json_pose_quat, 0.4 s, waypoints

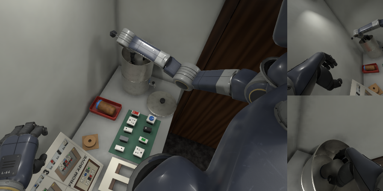R 651 -215 943, -1 -1 -100, 26 -97 0, 52, tips 15 13 124, 21 79 125, 4 81 126, -13 73 122, -28 76 109. L 355 342 1183, 44 -25 -86, -75 43 -51, 43, tips 15 -18 124, 21 -76 125, 4 -76 125, -13 -77 122, -27 -79 110. Base. Camera 100 284 1638, 40 -43 -81, -64 -76 9
{"right": {"position": [0.651, -0.215, 0.943], "rotation": [0.003, 0.991, 0.131, -0.004], "gripper": 0.052, "thumb": [0.015, 0.013, 0.124], "index": [0.021, 0.079, 0.125], "middle": [0.004, 0.081, 0.126], "ring": [-0.013, 0.073, 0.122], "little": [-0.028, 0.076, 0.109]}, "left": {"position": [0.355, 0.342, 1.183], "rotation": [0.132, -0.481, 0.836, -0.227], "gripper": 0.043, "thumb": [0.015, -0.018, 0.124], "index": [0.021, -0.076, 0.125], "middle": [0.004, -0.076, 0.125], "ring": [-0.013, -0.077, 0.122], "little": [-0.027, -0.079, 0.110]}, "base": [0.000, 0.000, 0.000]}

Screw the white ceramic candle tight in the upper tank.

{"right": {"rotation": [0.002, 0.991, 0.132, -0.004], "gripper": 0.073, "thumb": [0.015, 0.002, 0.124], "index": [0.021, 0.091, 0.125], "middle": [0.004, 0.091, 0.126], "ring": [-0.013, 0.091, 0.122], "little": [-0.028, 0.093, 0.108]}, "left": {"position": [0.355, 0.342, 1.184]}}
